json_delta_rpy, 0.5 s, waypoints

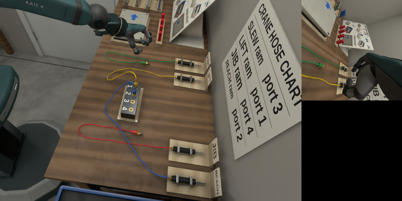R 707 158 134, 50 -27 -82, 69 70 19, 14, tips 17 27 106, 17 68 108, 6 44 74. Camera 614 -436 653, 15 55 -83, 99 -9 11

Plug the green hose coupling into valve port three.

{"arm": {"position": {"x": 15.0, "y": 40.2, "z": -87.9}, "rotation": {"roll": -15.3, "pitch": -2.8, "yaw": 14.2}, "grip": 0.14, "thumb": {"thumb_x": -0.1, "thumb_y": -0.2, "thumb_z": 0.4}, "index": {"index_x": -0.1, "index_y": -0.5, "index_z": -0.1}, "middle": {"middle_x": 0.1, "middle_y": -0.6, "middle_z": 0.1}}}
